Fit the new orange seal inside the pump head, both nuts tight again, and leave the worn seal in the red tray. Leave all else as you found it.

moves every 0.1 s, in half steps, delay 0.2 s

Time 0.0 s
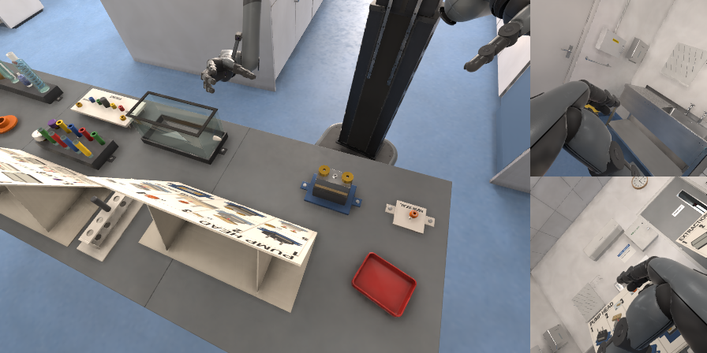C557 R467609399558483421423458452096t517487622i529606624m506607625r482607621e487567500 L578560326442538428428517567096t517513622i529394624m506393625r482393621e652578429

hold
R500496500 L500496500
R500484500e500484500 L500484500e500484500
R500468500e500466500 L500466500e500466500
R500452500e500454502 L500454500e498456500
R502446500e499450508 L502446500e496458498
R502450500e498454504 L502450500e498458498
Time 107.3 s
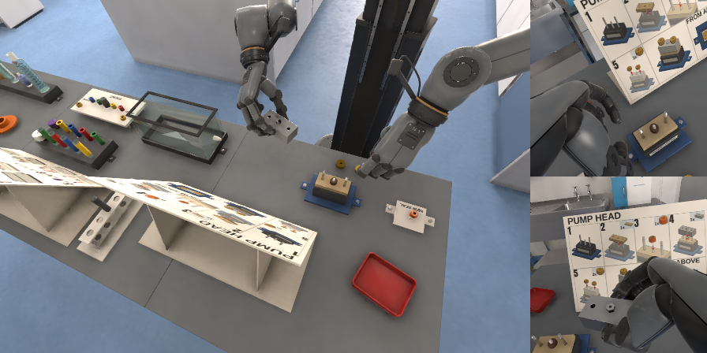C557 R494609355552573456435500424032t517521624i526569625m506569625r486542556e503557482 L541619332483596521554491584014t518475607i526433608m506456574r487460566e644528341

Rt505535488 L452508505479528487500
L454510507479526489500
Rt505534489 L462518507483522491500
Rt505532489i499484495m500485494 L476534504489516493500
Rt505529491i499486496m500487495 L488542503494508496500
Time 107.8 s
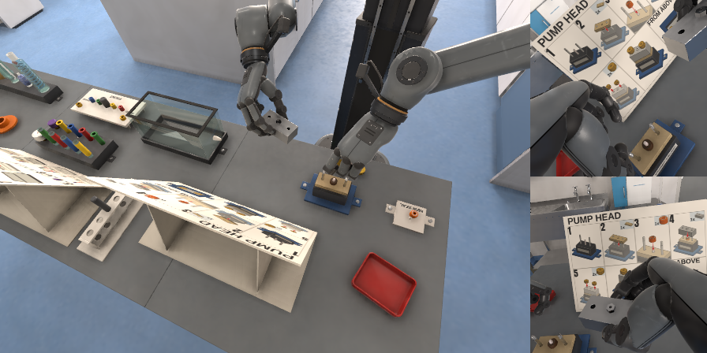C557 R494609355552573456435500424032t516521624i526569625m506569624r486542556e503557481 L528622333498600503574499567017t517477607i526431609m506456575r487460566e628534336

Rt505527492i499487496 L498538502
Rt504526493i499487497m500488496 L502528502
hold
Rt503525493i499487497m500489496 L500502502
L500500500
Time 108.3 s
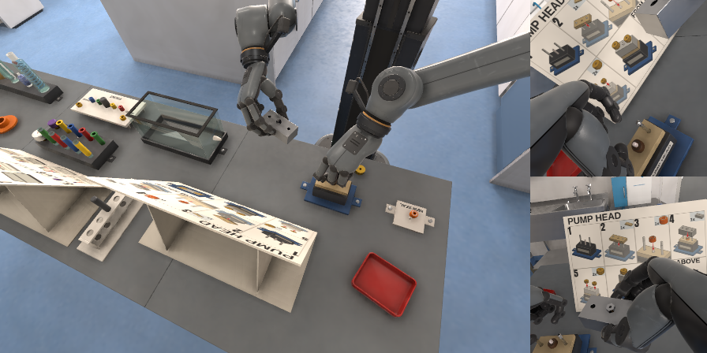C557 R494609355552573456435500424032t517521624i526569625m506569625r486542556e503557481 L526631333500600500577500564017t517477607i526431609m506456575r487460566e624538338

Rt503524494i499487497
Rt504527492i499486496m500487495 L502502502t500499501e496496494
Rt504530491i499484496m500486495 L504512502e496502498
Ri499484495 L504522502
Rt505532490m500485494 L506534506
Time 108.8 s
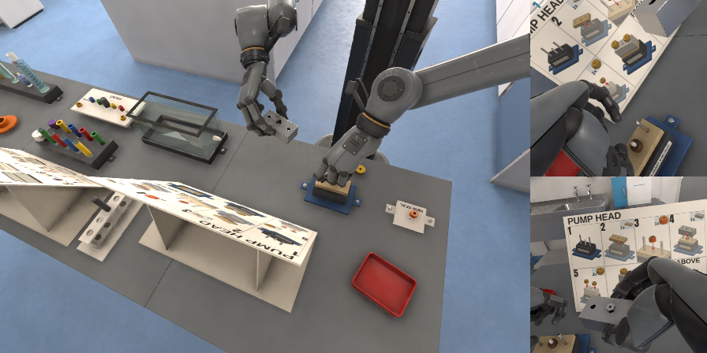C557 R494609355552573456435500424032t517521624i526569625m506570625r486542556e503557482 L527632333500600500576500564016t517476608i526431609m506456575r487460566e623538338

Rt505531490 L504540506
Rt505532490 L504538506
Rt505532489i499484495 L502528504t500497500i500504500
L502518500t500495500i500505500
Rt505531490 L502510500i500505500
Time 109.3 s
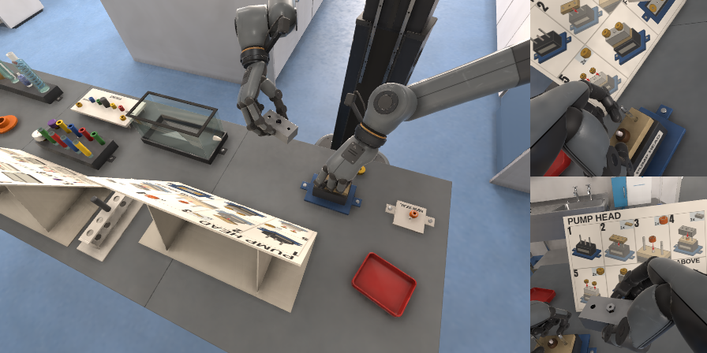C557 R494609355552573456435500424032t517521624i526569625m506569624r486542556e503557482 L527641334500600500576500564016t517476608i526431609m506456575r487460566e622543342

Lt500497499i500505500
Rt504530491m500486495 Li500505500
Rt504528492i499485496 Lt500499500i500505500
Rt504527492i499486496m500487495 Lt500498500i500500499
Lt500497500i500499499
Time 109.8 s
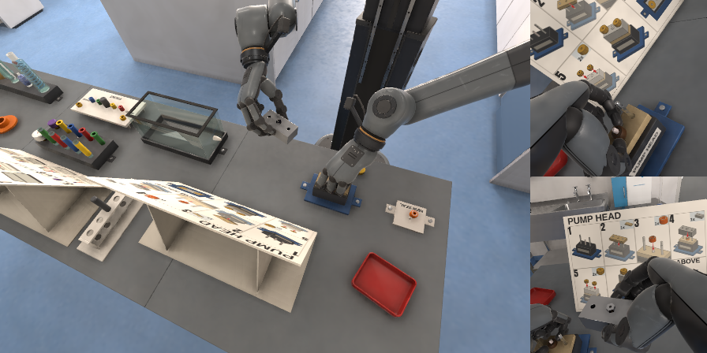C557 R494609355552573456435500424032t517521624i526569625m506569624r486542556e503557482 L527642334500600500576500564006t517470608i525440609m506456575r487460566e621544343

Rt504526493i499487496m500488496 Lt500501499i500502499
Lt500500499i499505499m500500499r500500499
Lt500497498i499507497m500500497r500500497
Rt504527492i499486496 L500498502t500495498i499507497
Rt504529491i499485496m500487495 L502492502i500507497m500500497r500500497
Rt504531490i499484495m500486494 L502484502t501496499m500500497r500500497
R502496502t505536487i499482494m500483493 L502478502m500500497r500500497
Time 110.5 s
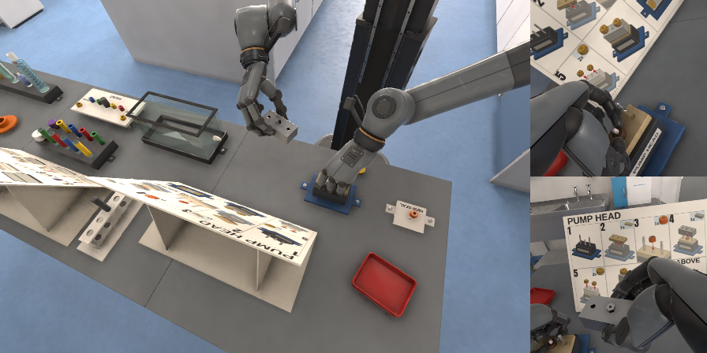C557 R494609355552573456435500424032t517521624i526569625m506570625r486542556e503557482 L527642334500600500576500564004t517469606i525440609m506456572r487460564e621544343

Ri499481494 L502466502m500500497r500500497e509480483
Rt505537486 L502452502m500500497r500500497e512474477
Rt505535488i499482495 L502450502t501495499i499507497m500500497e513474479
Rt505533489i499483495m500484494 L500456500
Rt505531490i499484496m500485495 L498470500t501496499i499506497m500500497r500499499
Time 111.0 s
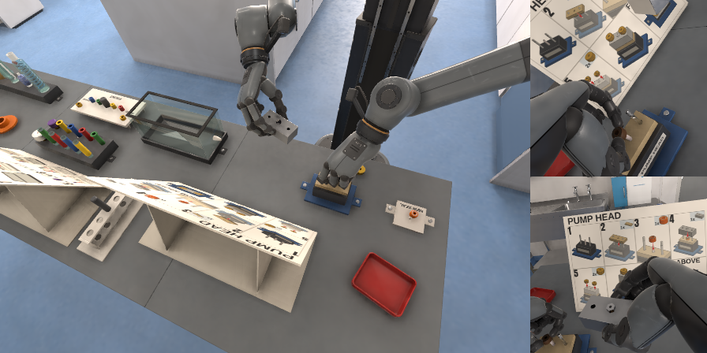C557 R494609355552573456435500424031t517521623i526569625m506569624r486542556e503557481 L528635334500600500576500565004t517469607i525441609m506456567r487460559e623540339

Rt505528491i499485496m500487495 Lt501498499i500504498m500499498
Rt504526493i499487497m500488496 Lm500499500r500498500
Rt504523494m500489496 Li500503498m500500502r500499501
Rt503522495i499488497 Lt501497499m500501503r500500502
Rt503521495m500490497 L507496487500494500500
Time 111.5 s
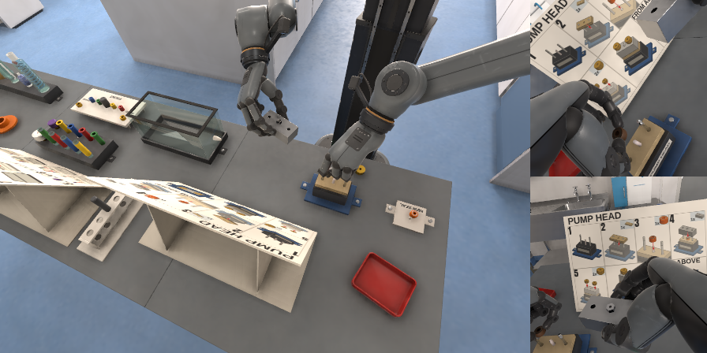C557 R494609355552573456435500424032t517521624i526570625m506570625r486542556e503557481 L527629334500600500576500565005t517470607i525441609m506455564r487458558e625537337

Rt503524494 L514494467500486500500
Rt504527492i499487496m500488496 L524496438498476500500
Rt505534489i499483495m500484494 L532498414498466500500
Rt505537487i499481494m500482493 L537498401500462500500e507488491
Rt506538486 L539500397500460500500e503488490
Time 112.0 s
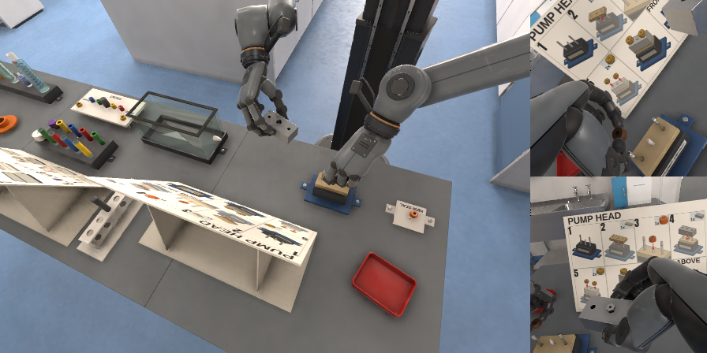C557 R494609355552573456435500424032t517521624i526569625m506570625r486542556e503557481 L531628324500600500567500574005t517470607i525441609m506456567r487458560e627536337

Rt506537486 L537500397500460500500e497492492
Rt506535487i499482494m500483493 L536502403500460500500e492498497
Rt505532490i499483495m500485494 L532518410498460500500e482510501
Rt504528492i499485496m500486495 L531540420498462498500t501496499i500504498e466524508
Rt504525493i499486497m500488496 L529556430498462498500t501495499i500505498m500499499r500500499e453532515
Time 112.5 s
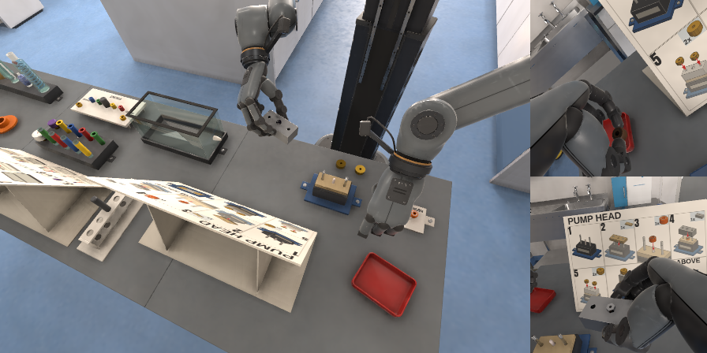C557 R494609355552573456435500424031t517521623i526569625m506570625r486542556e503557481 L540628300500600501539499592005t517470607i525441609m506456567r487458560e627534335

Rt504522494i499488497m500489496 L526564434498460500500m500499498r500499498e441536520
Rt503519495i499490497m500491497 L520560446498466500500t501494498i499506497
Rt503518496 L515546461498474500500m500500498r500499498
Rt503522495i499489497m500490497 L508526477498484500500t501494498
Rt504533489i499483495m500485494
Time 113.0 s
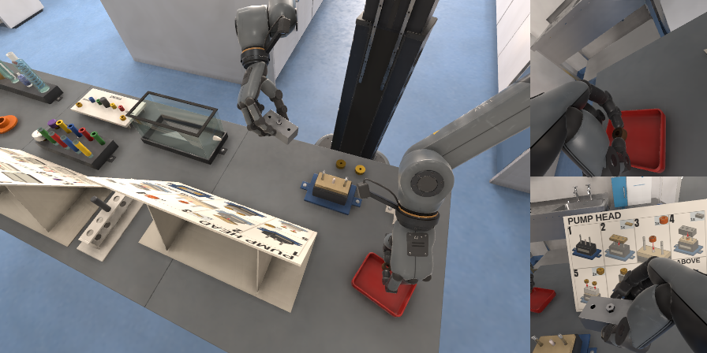C557 R494609355552573456435500424032t517521623i526570625m506570625r486542556e503557481 L547644279500600500502500600005t517469607i525441609m506455565r486457558e611543340

Rt505541484i498479493m500481492
Rt506541484 L502500502t501497499i499504498
Lt501498499i500503498m500500501r500501501
Rt506538486i498480494 Lm500500502r500501502
Rt506534489i499482495m500484494 L498510502r500501502
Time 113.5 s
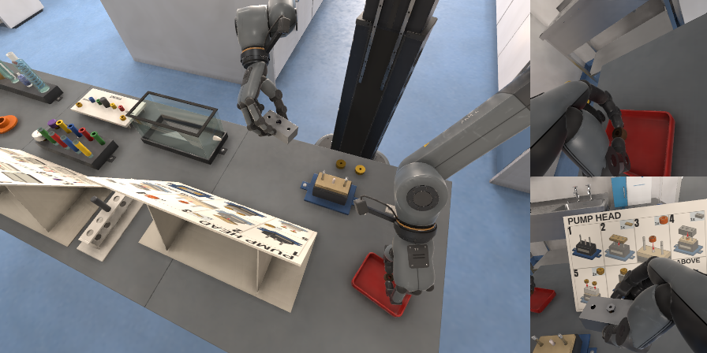C557 R495609355552573456435500424031t516521623i526569625m506570625r486542556e503557481 L548646277500600500498500600005t517469607i525441609m506455564r486457557e609544341

Rt505529491i499485496m500486495 L498524500500502500500m500500502r500500502
Rt505525493i499487496m500488495 L498536500
Rt504521495i499489497m500490496 L498540500500502500500t501497499r500500501
Rt503519496i499490498m500491497 L498534500t501496499i500504498
Rt503521495i499489497 L498520500r500500499
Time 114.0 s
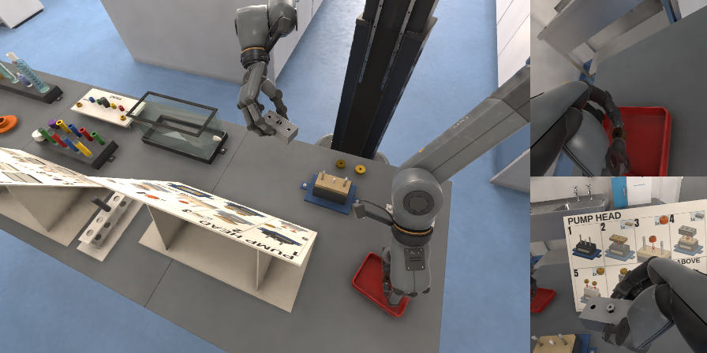C557 R494609355552573456435500424032t517521624i526570625m506569625r486542556e503557481 L548652277500600500499500600005t517470607i525441609m506456567r487458559e602547344

Rt503526493i499487496m500489496 L500508500t501498499i500502499
Rt504534489i499483495m500485494 Lt500501500i500499500r500499500
Rt505540485i499480494m500482493 Lr500500501
Rt506541484i498479493m500481492 Lt500502500i500498500
Lt500503500i500498500
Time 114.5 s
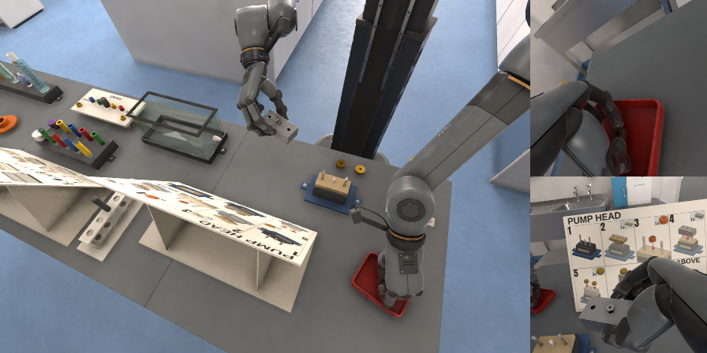C557 R494609355552573456435500424032t517521624i526569625m506569624r486542556e503557481 L547656277500600500499500600006t517470607i525441609m506455567r487458559e597548346

Rt506538486i499480494m500482493 Lt500505501i500496500
Rt506534488i499482495m500484494 Lt500504500
Rt505530491i499485496m500486495 Li500497500
Rt505525493i499487496m500488496
Rt504522495i499489497m500490497 Lt499502500i500497500
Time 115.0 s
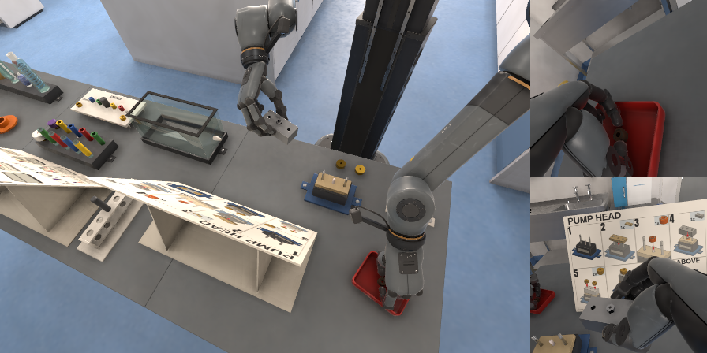C557 R494609355552573456435500424031t516521624i526569625m506569625r486542556e503557481 L547656277500600500499500600012t517474607i525437609m506455567r487458560e598548346

Rt503519495i499490497m500491497
Lt499503500
Rt503523494i499489497m500490496 Lt499503501i500497500m500501503r500501502
Rt504533489i499483495m500484494 Lt500501501i500499500m500501508r500502507
Rt506546480i498476492m500478490 Lt500498500i500502499m500500506r500501505
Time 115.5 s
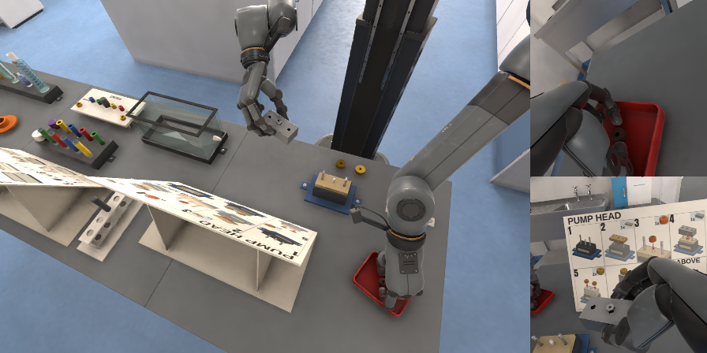C557 R494609355552573456435500424032t517521623i526570625m506570625r486542556e503557481 L547656277500600500499500600014t517476607i526435609m506456567r487458560e598548346

L500494502i500501500r500500503
Ri498475491m500477490 L500484502t500499500i500499500m500500501r500500501
Rt508543482i498477492m500478491 L504472506t500501501i500496501m500500501r500500501
Rt507538486i498480494m500481493 L511460511
Rt506532490i499483495m500484494 L526456532e585478476
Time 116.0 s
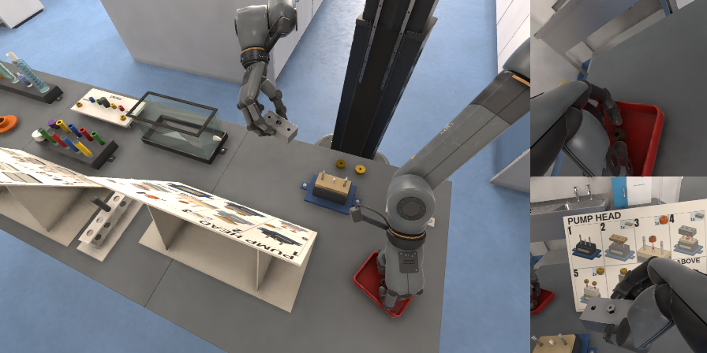C557 R494609355552573456435500424031t515521623i526569625m506569625r486542556e503557481 L547654277500600500499500600013t517475607i526435608m506456574r487460566e603547344

Rt505528492i499485496m500486495 L542454555t500501500i500499500e599474485
Rt505524494i499487497m500488496 L555464574500498500500e600478501
Rt504521495i499489497m500490496 L560476584e591482514
Rt503519496i499490498m500491497 L564492590502498500500e580486521
Rt503520495 L564502588502498500500e568490527
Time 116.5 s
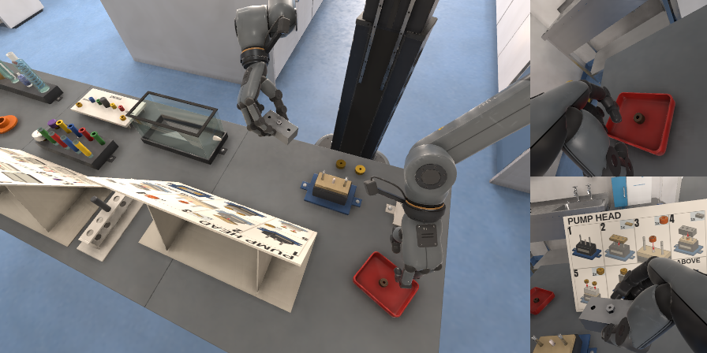C557 R495609355552573456435500424032t517520624i526569625m506569625r486542556e503557481 L557643290500600499498501600016t517476608i526432609m506456575r487460566e627541343

Rt504528492i499486496m500487496 L562514586e556494530
Rt505537487i499481494m500483493 L560522582500498500500e544500531
Rt505540485i498479493m500481492 L549524567
L533518546500498500500
Rt505538487i499480494m500482493 L520510525
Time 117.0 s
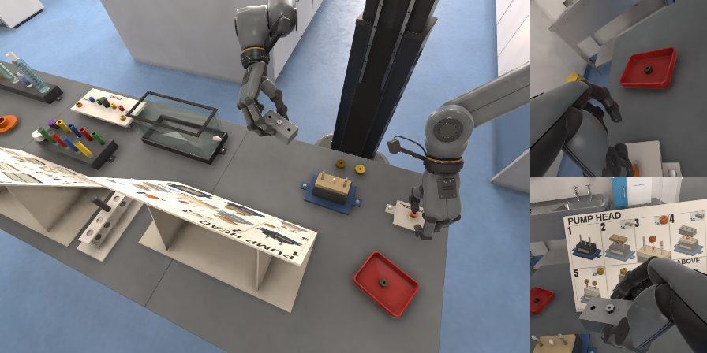C557 R494609355552573456435500424032t517521623i526569625m506569625r486542556e503557481 L572645311500600499497500600016t517476608i526431609m506456575r487460566e640540349

Rt505536488i499481494m500483493
Rt505531491i499484496m500485495
Rt504525494i499487497m500488496
Rt504520496i499490498m500491497
Rt503515497i500492498m500493498 L500506502
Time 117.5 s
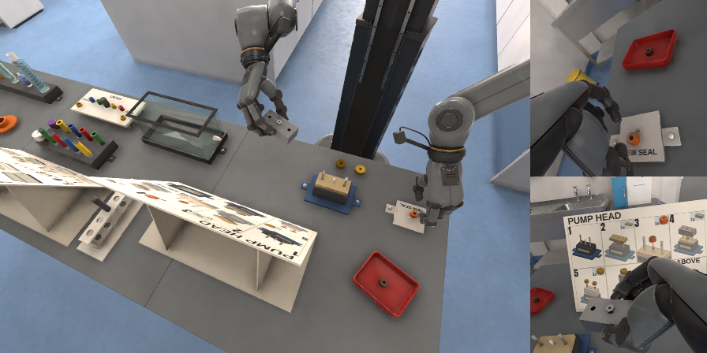C557 R494609355552573456435500424032t517521624i525569625m506569625r486542556e503557481 L576647317500600499496501600016t517476608i526431609m506456575r487460566e643540352

Rt503512498i500494498m499494498 L498514502
Rt503514497i500493498 L498524500
Rt503522495i499489497m500491497r500500501 L496530500
Rt504532491i499484496m500486495 L498528500
Rt505539486i499480494m500482493 L500524502t500499500i500501500
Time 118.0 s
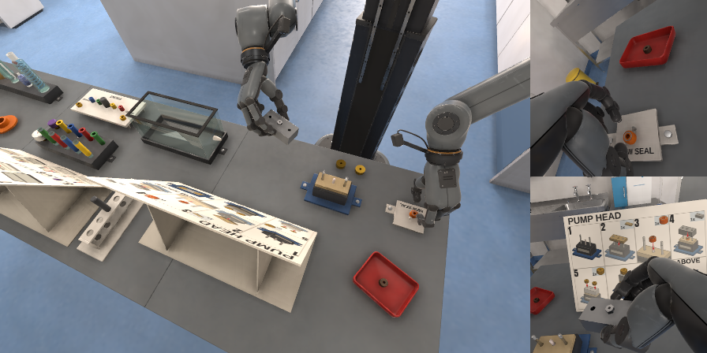C557 R494609355552573456435500424033t517520624i526569625m506569625r486542556e503557481 L576651317500600500496500600016t517476608i526431609m506456575r487460566e640543353

L500518502t500495500i499505500
Rt505536487r500500499 L502512502
Rt505534488i499481494m500483493 Li499505500
Rt504530491i499483495m500485494 L500502502t500498500i499505500
Rt504525493i499486496m500487495 Li500500499
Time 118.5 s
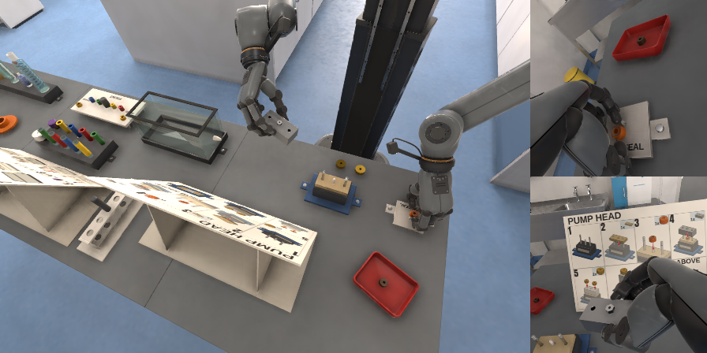C557 R494609355552573456435500424031t517521624i526569625m506569625r486542557e503557481 L576657317500600499496501600010t517472608i526436609m506456575r487460566e638545355

Rt503521495i499488497m500489496 Lt500498500i500499500
Rt503517496i500490497m500491497 Lt500497500
Rt503515497i500491498m500492498 Lt500497500
Rt503517497 L500500500t500497500
Rt503525494i499488497m500488496 Lt500497500
Rt504534490i499483495m500485494
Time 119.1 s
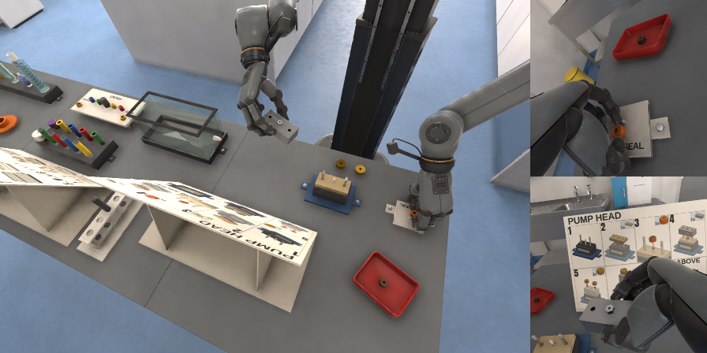C557 R495609355552573456435500424033t517520624i526569625m506569625r486542556e503557481 L576657317500600500496500600005t517468608i526436609m506456575r487460566e638545355

Rt504533490 Lt501501499i500502499
Rt504530491i499484496 Lt501499498i500505498m500500498r500500498
Rt505529492i499485496 Lt501497498i500507497m500500497r500500497
Rt505528492m500486495 Lm500500497r500500497
Rt504526493i499487496m500488495 Lt500496499m500500497r500500497
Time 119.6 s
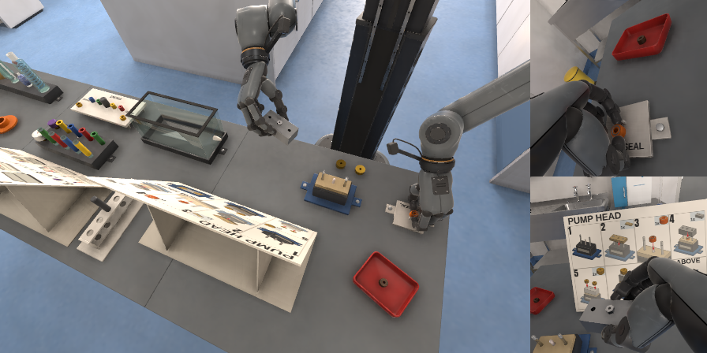C557 R494609355552573456435500424032t516520624i525569625m506569625r486542556e503557481 L576657317500600500496500600004t518467607i525437608m506456573r487460565e638545355

Rt503522495i499489497m500490496 L500496502m500500497r500500497
Rt503520495i500490497 L500494502m500500497r500500497
Rm500491497 L500484502m500500497r500500497e505490490
Rt503522495m500490497 L500472502t501497499i500504499m500500497
Rt504529492i499486496m500487495 L500468500t501499500i500502500m500500497r500499498
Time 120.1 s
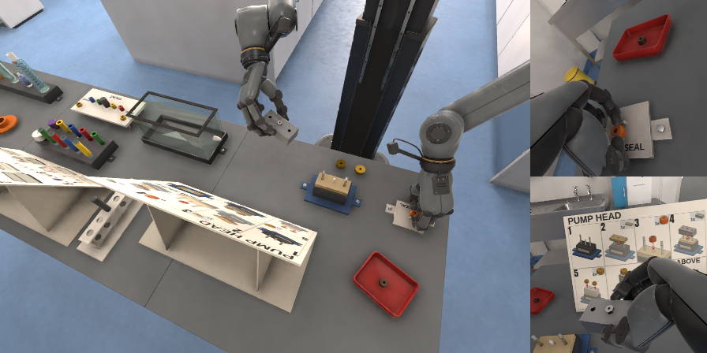C557 R494609355552573456435500424032t517520624i526569625m506569625r486542556e503557481 L576656317500600500496500600003t517467607i525438608m506456569r487459561e638545355

Rt505535488i499483495m500484493 L500472500
L502480500m500500501r500499500
Rm500484494 Li500503499r500500501
Rt505533489 Lt500498499r500500502
Rt504532490
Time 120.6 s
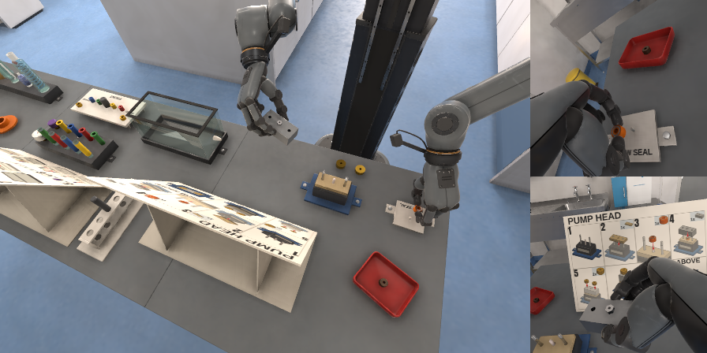C557 R494609355552573456435500424032t517521624i526569625m506569625r486542556e503557481 L576649317500600500496500600004t517467607i525438609m506456566r487458558e641541352

Rt504527492i499485496m500486495
Rt504523494i499488497m500488496 L494490502500504500500
Rt503520495i500489497m500490496 L486478505500512500500
Rt503519496i500490498m499491497 L473460510500520500500
L461444515500530500500
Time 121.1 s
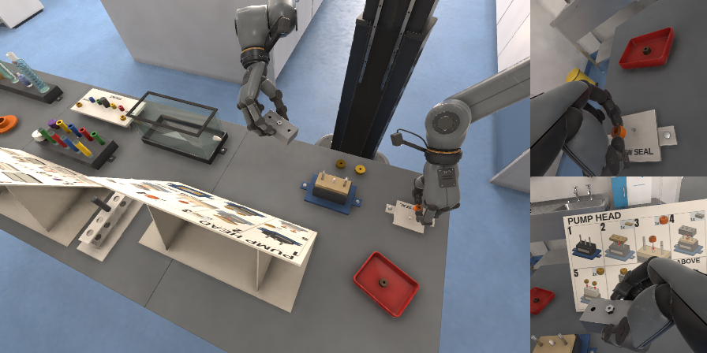C557 R494609355552573456435500424032t517520624i526569625m506569625r486542556e503557481 L575649317500600500497500600004t517467607i525439609m506456567r487458560e642541352

Rt503525494i499487497m500488496 L455432517500536500500t501497499m500500501e512462469
Rt504532491i499485496m500486495 L453432519502536500500e510460465
L445442520502536500500t501496499i500504498m500500499r500500499
Rt504529492 L437458522500538500500t501495499m500500498r500499498
Rt504528492 L430476525500538500500t501497499i500503498m500500497
